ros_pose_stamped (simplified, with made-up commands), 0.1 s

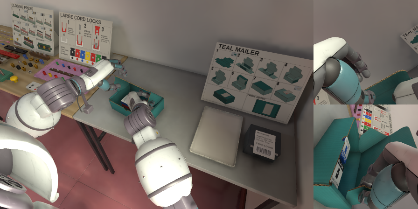R 611 -115 927, 80 -16 -58, 29 94 15, 0, tips 21 40 152, 30 55 152, 5 59 152. L 559 -22 1062, 63 -10 -77, -76 12 -64, 31, tips 21 -32 154, 30 -83 154, 6 -84 155. Base. Camera 109 -414 1548, 59 30 -74, 42 -90 -3
right_pose: {position: {x: 0.6111, y: -0.1146, z: 0.9269}, orientation: {x: 0.166, y: 0.873, z: -0.003, w: 0.459}}
right_gripper: {position: 0.0000}
right_thumb: {thumb_x: 0.0208, thumb_y: 0.0397, thumb_z: 0.1522}
right_index: {index_x: 0.0296, index_y: 0.0554, index_z: 0.1522}
right_middle: {middle_x: 0.0050, middle_y: 0.0588, middle_z: 0.1522}
left_pose: {position: {x: 0.5590, y: -0.0215, z: 1.0623}, orientation: {x: -0.609, y: 0.716, z: -0.261, w: 0.220}}
left_gripper: {position: 0.0310}
left_thumb: {thumb_x: 0.0214, thumb_y: -0.0320, thumb_z: 0.1535}
left_index: {index_x: 0.0298, index_y: -0.0832, index_z: 0.1544}
left_middle: {middle_x: 0.0060, middle_y: -0.0837, middle_z: 0.1549}
base: {forward: 0.0000, left: 0.0000, turn_left: 0.000}

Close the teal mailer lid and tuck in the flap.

right_pose: {position: {x: 0.6116, y: -0.1147, z: 0.9262}, orientation: {x: 0.167, y: 0.873, z: -0.003, w: 0.459}}
right_thumb: {thumb_x: 0.0264, thumb_y: 0.0749, thumb_z: 0.1380}
right_index: {index_x: 0.0277, index_y: 0.0352, index_z: 0.1413}
right_middle: {middle_x: 0.0070, middle_y: 0.0485, middle_z: 0.1461}
left_pose: {position: {x: 0.5734, y: -0.0198, z: 1.0477}, orientation: {x: -0.608, y: 0.718, z: -0.260, w: 0.218}}
left_gripper: {position: 0.0308}
left_thumb: {thumb_x: 0.0215, thumb_y: -0.0321, thumb_z: 0.1527}
left_index: {index_x: 0.0298, index_y: -0.0834, index_z: 0.1544}
left_middle: {middle_x: 0.0060, middle_y: -0.0837, middle_z: 0.1552}
base: {forward: -0.0001, left: 0.0001, turn_left: 0.000}
